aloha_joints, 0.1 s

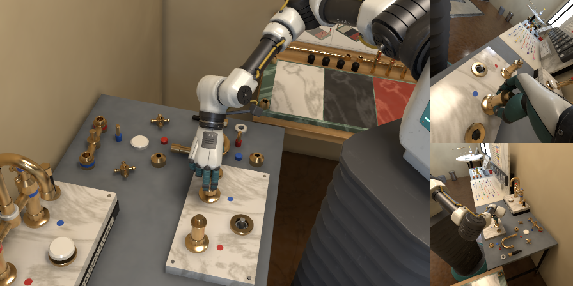R joints -34 70 118 84 -39 -45, 290 -347 87, -1 0 -100, 56 83 0, 22, tips 15 28 124, 23 65 125, 6 64 125, -10 43 55, -22 42 51. Torso joints 453. Base. Camera 701 304 938, -39 -62 -69, -88 46 8
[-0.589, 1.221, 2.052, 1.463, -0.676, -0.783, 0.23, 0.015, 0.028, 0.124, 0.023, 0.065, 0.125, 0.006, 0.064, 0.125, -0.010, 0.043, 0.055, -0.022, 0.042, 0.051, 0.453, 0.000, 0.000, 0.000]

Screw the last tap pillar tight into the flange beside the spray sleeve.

[-0.725, 1.259, 2.107, 1.170, -0.479, -0.365, 0.07, 0.018, 0.049, 0.117, 0.022, 0.054, 0.122, 0.006, 0.053, 0.120, -0.010, 0.043, 0.056, -0.022, 0.042, 0.050, 0.453, 0.000, 0.000, 0.000]
